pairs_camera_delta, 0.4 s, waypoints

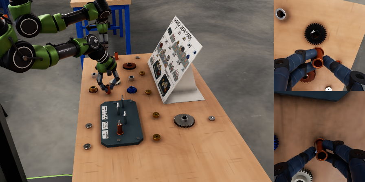R -133 -19 1272, 2 85 53, -94 19 -27, 7, tips 0 -13 145, 12 13 147, -12 11 146. L -178 -241 1470, 2 84 53, -21 -52 83, 6, tips 0 12 146, 12 -13 146, -12 -10 146. Base. Camera 698, -2 -85 -53

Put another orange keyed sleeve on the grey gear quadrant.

R: position x=+6 y=-38 z=-37 rotation rx=-0.1 ry=+0.1 rz=+0.4 grip=-7 thumb thumb_x=+0 thumb_y=+10 thumb_z=-4 index index_x=+0 index_y=-11 index_z=-4 middle middle_x=+0 middle_y=-8 middle_z=-4 | L: position x=+0 y=+0 z=+0 grip=-6 thumb thumb_x=+0 thumb_y=-14 thumb_z=-6 index index_x=+0 index_y=+13 index_z=-5 middle middle_x=+0 middle_y=+9 middle_z=-3 | base forward=+0 left=+0 turn_left=+0.0
